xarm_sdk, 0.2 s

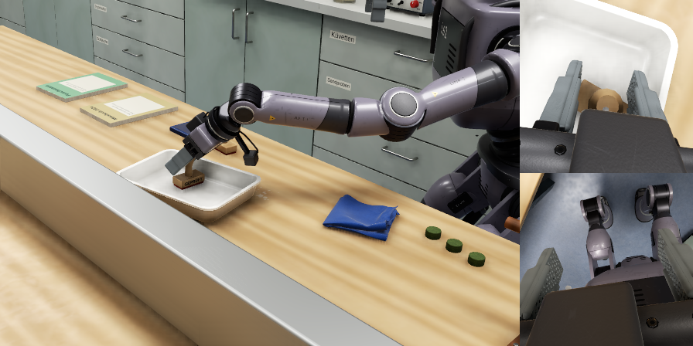R 335 65 322, 0 0 -100, 0 -100 0, 94. L 734 317 49, 63 -28 -73, -41 -91 -1, 46. Camera 561 1562 610, 1 -91 -42, -100 -3 4
right.set_servo_cartesian([335.1, 65.4, 322.4, 180.0, 0.0, 0.0])
right.set_gripper_position(850)
left.set_servo_cartesian([733.9, 317.3, 49.2, -179.6, -43.3, -24.3])
left.set_gripper_position(414)

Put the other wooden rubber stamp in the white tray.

right.set_servo_cartesian([335.1, 65.3, 322.4, 180.0, 0.0, 0.0])
left.set_servo_cartesian([731.1, 318.0, 57.2, -179.6, -43.3, -24.3])
